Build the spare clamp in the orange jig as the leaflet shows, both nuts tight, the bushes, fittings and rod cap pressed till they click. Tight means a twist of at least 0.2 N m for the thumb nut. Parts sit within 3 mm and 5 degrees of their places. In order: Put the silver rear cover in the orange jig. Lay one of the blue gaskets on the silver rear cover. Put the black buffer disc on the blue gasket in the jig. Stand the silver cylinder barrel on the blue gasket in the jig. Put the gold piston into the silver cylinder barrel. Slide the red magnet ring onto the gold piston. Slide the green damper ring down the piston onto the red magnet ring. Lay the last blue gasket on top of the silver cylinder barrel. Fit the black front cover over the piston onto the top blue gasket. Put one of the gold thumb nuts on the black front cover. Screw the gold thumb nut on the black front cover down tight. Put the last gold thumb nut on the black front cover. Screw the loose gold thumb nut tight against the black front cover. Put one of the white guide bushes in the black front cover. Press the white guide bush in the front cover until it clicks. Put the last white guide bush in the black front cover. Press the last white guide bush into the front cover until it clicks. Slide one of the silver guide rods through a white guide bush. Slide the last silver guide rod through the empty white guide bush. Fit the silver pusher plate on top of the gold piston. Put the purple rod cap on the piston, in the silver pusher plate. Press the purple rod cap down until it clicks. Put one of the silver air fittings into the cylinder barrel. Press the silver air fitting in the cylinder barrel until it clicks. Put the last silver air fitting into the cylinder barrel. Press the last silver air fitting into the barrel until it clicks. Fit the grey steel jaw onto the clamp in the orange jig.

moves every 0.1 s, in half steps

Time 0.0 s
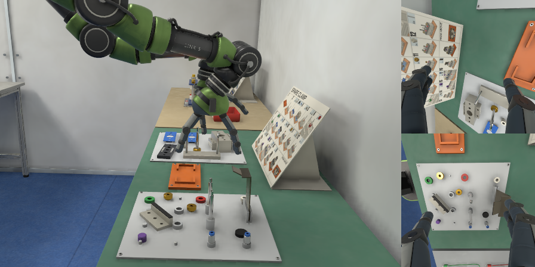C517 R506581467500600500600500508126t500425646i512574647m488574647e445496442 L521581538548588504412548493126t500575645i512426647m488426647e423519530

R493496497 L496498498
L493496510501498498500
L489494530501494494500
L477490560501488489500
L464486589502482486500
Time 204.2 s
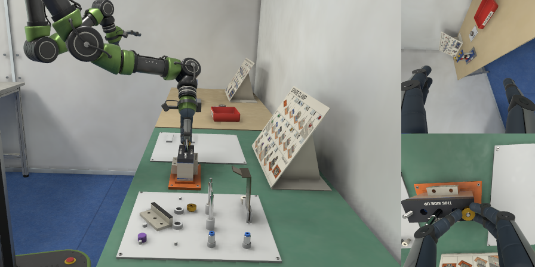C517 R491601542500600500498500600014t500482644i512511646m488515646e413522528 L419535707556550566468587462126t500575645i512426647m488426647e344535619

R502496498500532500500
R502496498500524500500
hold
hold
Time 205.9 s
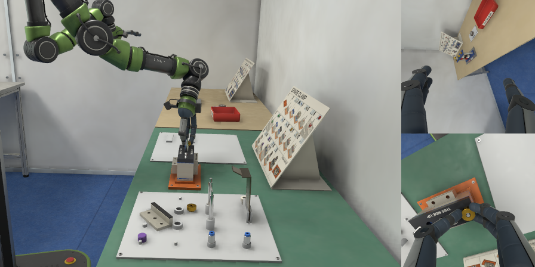C517 R491601542500600500532500595014t500482644i512511645m488515646e419518529 L418535707556550566468587462126t500575645i512426647m488426647e344535619

R499496496500532498500
R502496498500532500500
R501496496500524500500
hold
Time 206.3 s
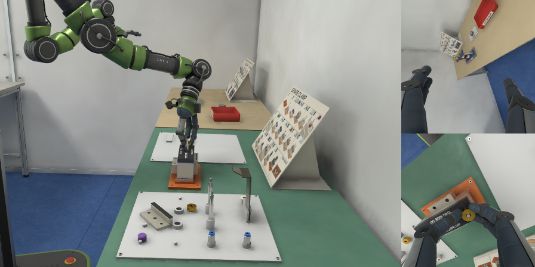C517 R491601542500600500544500590014t500482644i512510645m488516647e422516530 L419535707556550566468587462126t500575645i512426647m488426647e344535619

Ri500487494m500474487
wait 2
Rt500511496i500494497m500486494
Rt500499500i500501500m500499500
Rt500498500i500502500m500501500
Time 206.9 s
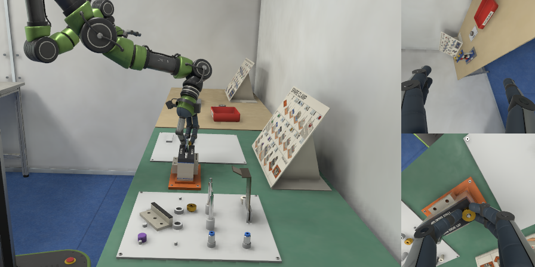C517 R491600542500600500547500588015t500482644i512510645m488517647e422516530 L418535707556550566468587462126t500575645i512426647m488426647e344535619

Rt500497500i500502500m500502500
Rt500497500i500503500m500503500
Rt500495500i500509500m500505500
Rt500495501i500510500
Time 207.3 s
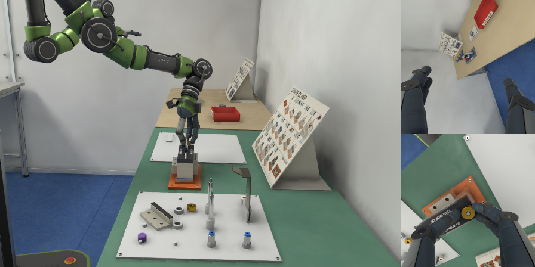C517 R491600542500600500547500588026t500476645i512517646m488521647e422516529 L419535707556550566468587462126t500575645i512426647m488426647e344535619

Rt500497501i500511500
Rt500500501i500505501
hold
Ri500499500
R498498500
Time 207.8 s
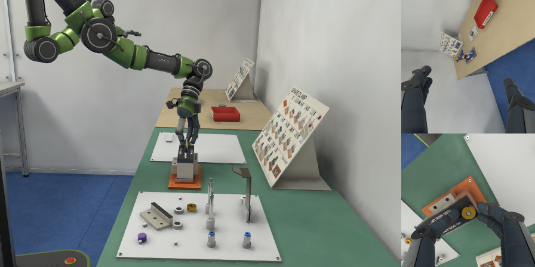C517 R491600542500600500547500588031t500475646i512524647m488524647e422516529 L419535707556550566468587462126t500575645i512426647m488426647e344535619

R498490500i500499500
R498478500
R498468498
R498464498
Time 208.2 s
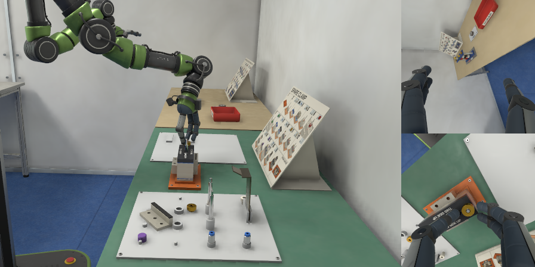C517 R491597542500600500547500588031t500476646i512523647m488524647e421517529 L419535707556550566468587462126t500575645i512426647m488426647e344535619

R498470498
hold
hold
hold
hold
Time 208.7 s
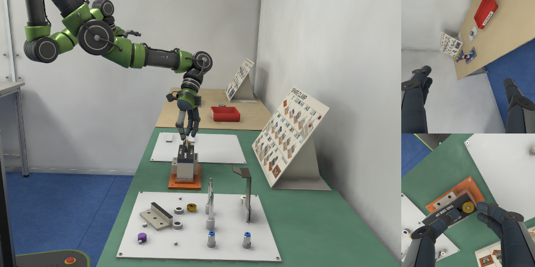C517 R491594542500600500547500588031t500476646i512523647m488524647e420518529 L419535707556550566468587462126t500575645i512426647m488426647e344535619

R498498498
R502496498t500498500i500502500m500501499
R521488494
R548480485500496500500
R572474460500488500500m500501500
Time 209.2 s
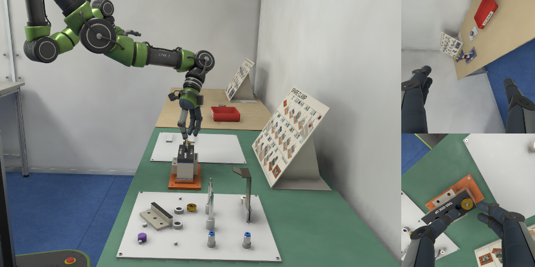C517 R494593541500600500547500588034t500474646i512525647m488524646e423516529 L418535707556550566468587462126t500575645i512426647m488426647e344535619

R579476431500476500500
R561490399502466500500
R534506376500458500500
R503520363500456500500
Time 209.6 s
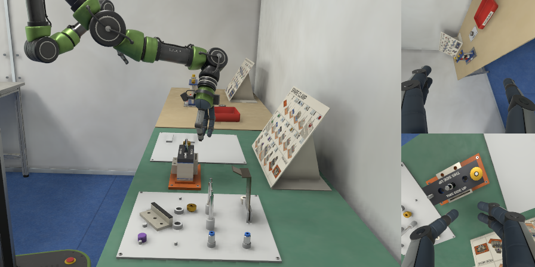C517 R505591528499600500532500595034t500474646i512525647m488525646e430512525 L419536707556550566468587462126t500575645i512426647m488426647e344535619

R486528358500454498500
R478532360500452498500
R474534360498452498500
R475534362498452498500
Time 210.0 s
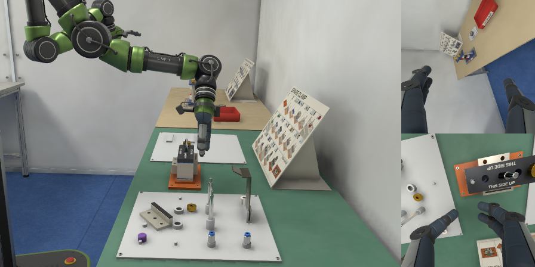C517 R503596506499600501506499600034t500474646i512525647m488525646e421520515 L418535706556550566468587462126t500575645i512426647m488426647e344535619

R474534360498454498500
R475536362500454498500
R475542364500454498500
R476554370500456498500
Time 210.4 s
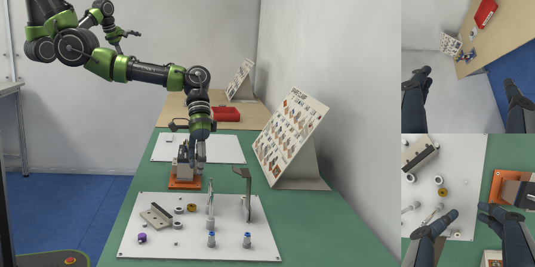C517 R499602483499600501480499598034t500474646i512525647m488525646e413524507 L419535706556550566468587462126t500575645i512426647m488426647e344535619

R479564384498460498500
R485568417498472498500
R489564453
R495544483500492498500
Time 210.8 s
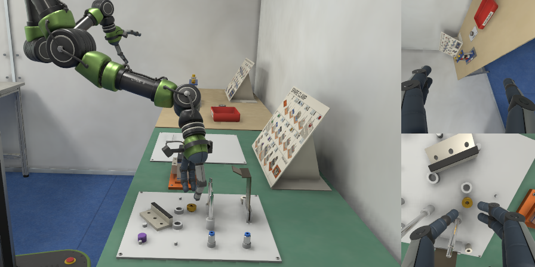C517 R497613468499600500463500593034t500474646i512525647m488525646e412524501 L419535706556550566468587462126t500575645i512426647m488426647e344535619

R495524495
hold
hold
R498498500
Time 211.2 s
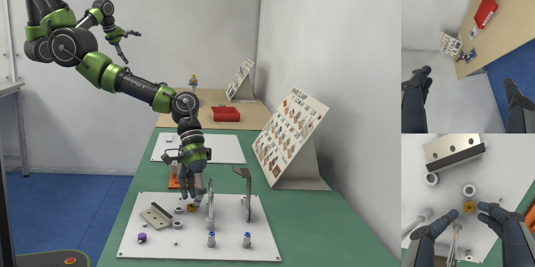C517 R497616467500600500462500592034t500474646i512525647m488525646e413524500 L419535706556550566468587462126t500575645i512426647m488426647e344535619

hold
hold
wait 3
R498500502
hold
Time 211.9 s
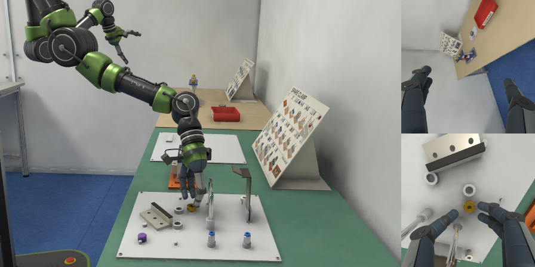C517 R497616467500600500462500592034t500474646i512525647m488525646e413523500 L419535706556550566468587462126t500575645i512426647m488426647e344535619

hold
hold
R496512501
R494524501500502500500
R494530501
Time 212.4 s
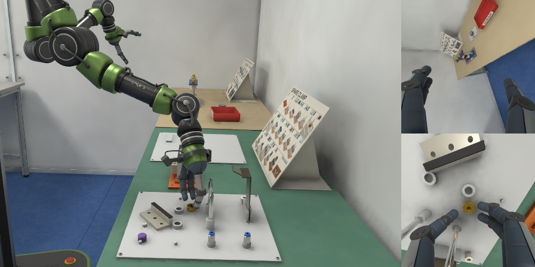C517 R497618467500600500462500592034t500474646i512525647m488525646e414523500 L419535706556550566468587462126t500575645i512426647m488426647e344535619

R494528501
hold
hold
hold
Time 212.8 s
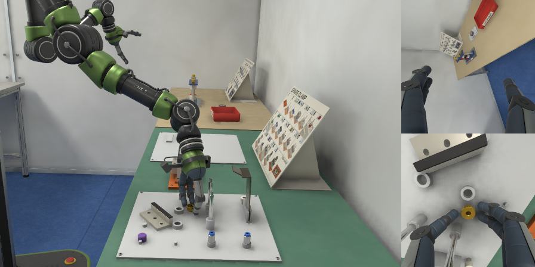C517 R496622468500600500462500593034t500474646i512525647m488525646e417521500 L419535706556550566468587462126t500575645i512426647m488426647e344535619

hold
hold
R498500500
Rt500505500i500495500m500495500
hold
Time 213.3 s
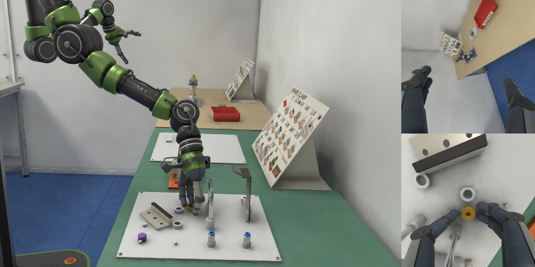C517 R496622468500600500462500593033t500474646i512525647m488524646e417521500 L419535706556550566468587462126t500575645i512426647m488426647e344535619

Rt500505500i500495500
Rt500505500i500495500m500495500
Rt500505500i500495500m500495500
Rt500505500i500495500
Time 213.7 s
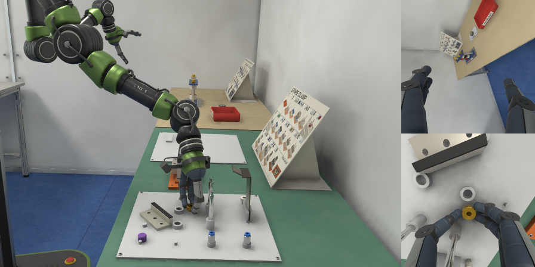C517 R496622468500600500462500593019t500481646i512518647m488518647e417521500 L419535706556550566468587462126t500575645i512426647m488426647e344535619

Rt500501500i500495500m500498500
Rt500505498i500497499m500497499
Rt500513495i500491497m500491497
Rt500520491i500486494m500485494
R498488500t500515494i500488496m500488496
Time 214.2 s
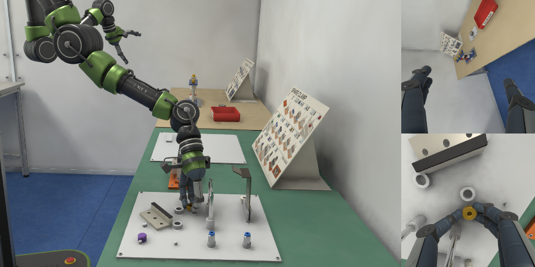C517 R496622468500600500462500593016t500484645i512517647m488517646e417521500 L419535706556550566468587462126t500575645i512426647m488426647e344535619

R498472500i500487495
R498450511500494500500m500488496
R495428527500484500500
R493414548500472500500
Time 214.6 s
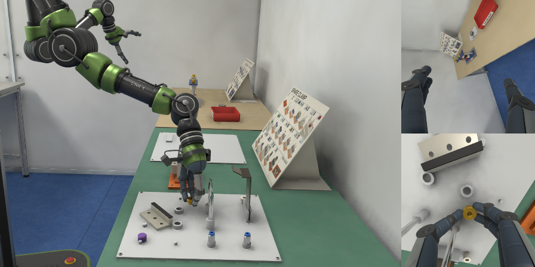C517 R496616469500600500460500592016t500484645i512517647m488517646e412524501 L419535706556550566468587462126t500575645i512426647m488426647e344535619

R488408567500460500500t500514494m500487495
R486410582500452500500t500516493i500485493m500485494
R486416588500448500500t500518492i500483493m500484494
R489428583500452500500t500519491m500483493
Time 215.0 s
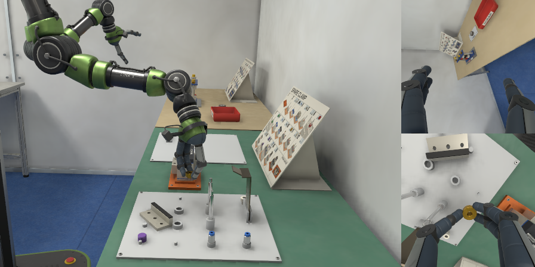C517 R495601481500600499439501579015t500484645i512517646m488516646e399530506 L419535706556550566468587462126t500575645i512426647m488426647e344535619

R490442567500460500500i500483493
R494462546502472500500t500519492
R494478525
hold
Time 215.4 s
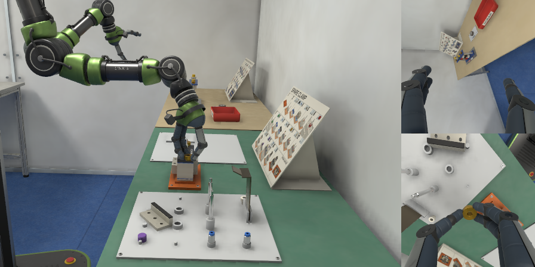C517 R494594490500600500426501567015t500484644i512517646m488516646e394532508 L419535706556550566468587462126t500575645i512426647m488426647e344535619

hold
hold
hold
R498494498 L498494500
R498484498e504484499 L498484500e500484502
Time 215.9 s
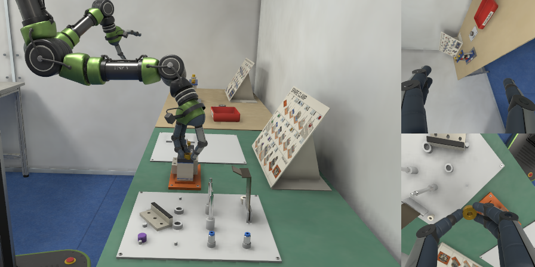C517 R494594490500600500425500566015t500484645i512517646m488516646e394532508 L419535706556550566468587462126t500575645i512426647m488426647e344535619

R498472500e504470499 L498472500e500472500
R500466500e504464501 L498466498e500464500
Re504474501 L496476499e500474500
hold
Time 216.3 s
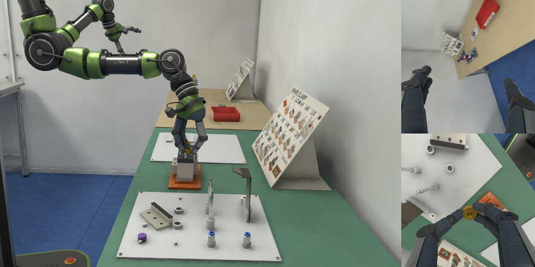C517 R494589490500600500425500566015t500484645i512517646m488516646e394527508 L419531706556550566468587462126t500575645i512426647m488426647e344530619

hold
R498496500
hold
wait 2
R494502525500484500500
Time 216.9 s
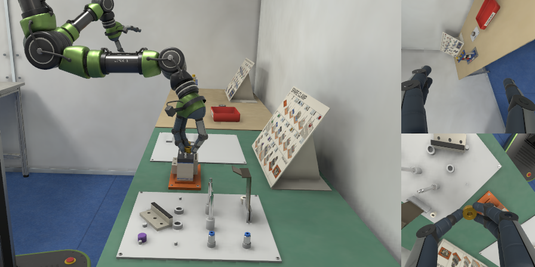C517 R494589490500600500425500566015t500484645i512517646m488516646e394527508 L419530706556550566468587462126t500575645i512426647m488426647e344530619

R490508557500466500500
R487516594498446500500
R484520615500434500500 L498500500
R485524604500440500500
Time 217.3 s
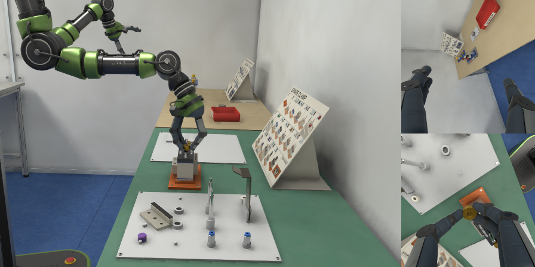C517 R492591505500600499409500542015t500484645i512517646m488516646e390528510 L419530706556550566468587462126t500575645i512426647m488426647e344530619

R488526579502452500500
R492520546502472500500
Rt500518492i500482492
hold
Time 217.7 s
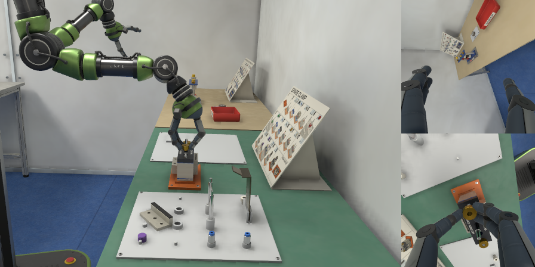C517 R491595513500600500404500527015t500484644i512516646m488516646e388528511 L419531707556550566468587462126t500575645i512426647m488426647e344530619

hold
hold
hold
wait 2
R500506500
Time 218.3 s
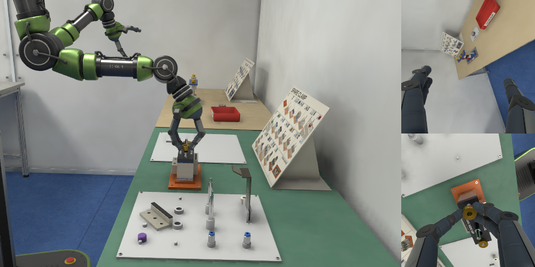C517 R491595513500600500404500527015t500484644i512516646m488516646e388528511 L419531707556550566468587462126t500575645i512426647m488426647e344530619

R500514500
R500518502
R500520500
R498520500
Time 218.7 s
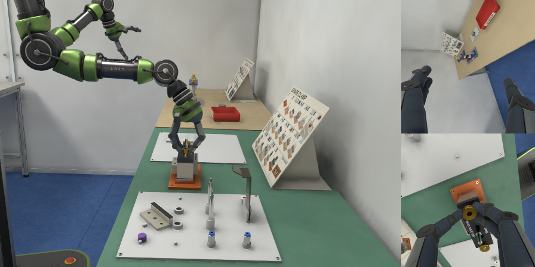C517 R491597513500600500404500527015t500484644i512516646m488516646e389528511 L419531707556550566468587462126t500575645i512426647m488426647e344530619

R498520500
R498514498500510500500
R500506498500522500500
R498502498500544500500
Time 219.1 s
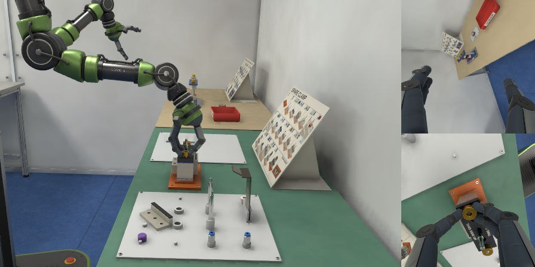C517 R491600513500600500405500531015t500484645i512516646m488515646e390528512 L419530706556550566468587462126t500575645i512426647m488426647e344530619

R498502498500566500500
R498502498500596500500
R498502498498622500500
R497500496498638498500
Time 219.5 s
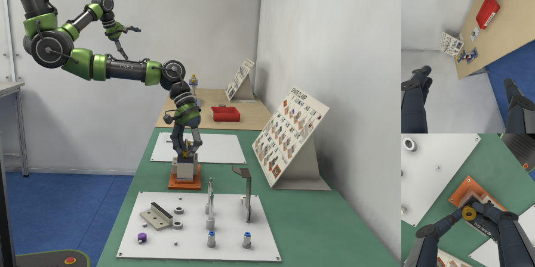C517 R491600513499600501428499570015t500483645i512515646m488515646e395526513 L419531706556550566468587462126t500575645i512426647m488426647e344530619

R497500496498646498500
R497500496498648498500
R498500498498648500500
R496500499498648502500
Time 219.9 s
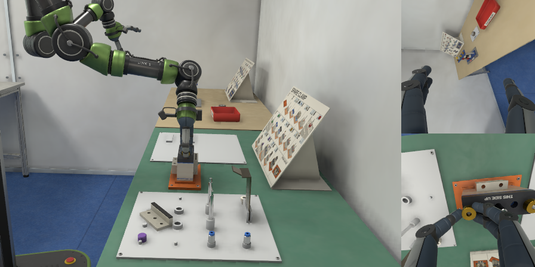C517 R491600513501600501512499599015t500483645i512515646m488515645e408521516 L418531707556550566468587462126t500575645i512426647m488426647e344530619

R496500499498648502500
R496500499498648502500
R496500499500648502500
R496500499500648502500
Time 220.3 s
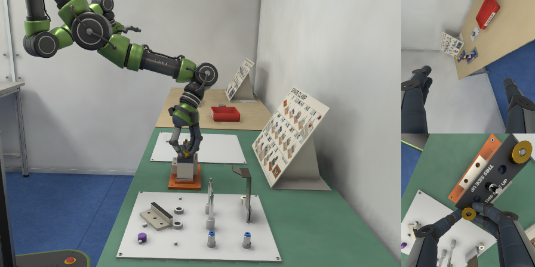C517 R491600513502600500574499567015t500483645i512515645m488514645e422513516 L419531707556550566468587462126t500575645i512426647m488426647e344530619

R496500501502648502500
R496500501502648502500
R496500501502648502500
R496500501504648501500
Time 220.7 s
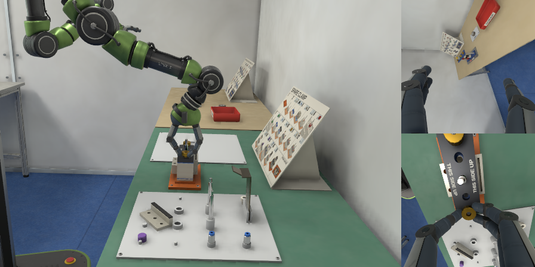C517 R490600513501600498598499482015t500483645i512515645m488514645e428510511 L419531707556550566468587462126t500575645i512426647m488426647e344530619

R498500502504648501500
R498500502504650499500
R498500502504650499500
R498500502504650499500
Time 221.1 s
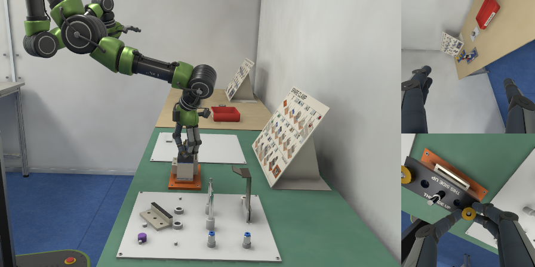C517 R490600513500600498553498415015t500483645i512515645m488514645e420515506 L418531707556550566468587462126t500575645i512426647m488426647e344530619

R500502502504648499500
R500502502504648497500
R500500500502648498500
R500500500502650498500
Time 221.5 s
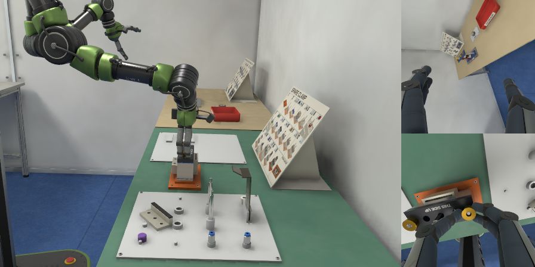C517 R491600513499600498485498401015t500483645i512515645m488514645e405523506 L418530707556550566468587462126t500575645i512426647m488426647e344530619

R502500500502648498500
R502500500501644496500
R500500498501636494500
R500500498501618494500
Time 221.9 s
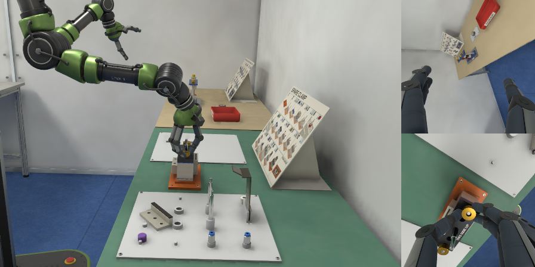C517 R491600513498600499413498450015t500483645i512515645m488514645e393527509 L419531707556550566468587462126t500575645i512426647m488426647e344530619

R500500500501594494500
R502500500501562496500
R502500500499534496500
hold
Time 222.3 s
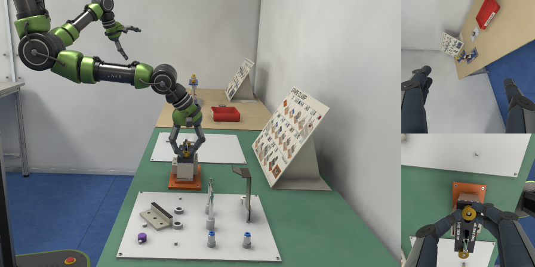C517 R491600513500600500402500483015t500483645i512515645m488514645e389528510 L418530706556550566468587462126t500575645i512426647m488426647e344530619

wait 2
R500500498
Rt500513495i500489496m500491496
R497502496500498500500t500503499i500497499m500498499
R495500497500492500500t500499500i500501500m500501500
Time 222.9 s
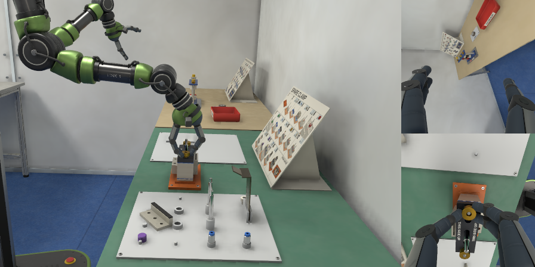C517 R491600513500600500401500484015t500483645i512516646m488515645e389528510 L419531707556550566468587462126t500575645i512426647m488426647e344530619

R495496497500482500500t500497500i500502500m500502500
R495490497500470500500t500497500i500503500m500503500
R498486498500460500500t500497500i500504500m500503500
R498484498500446500500m500503500
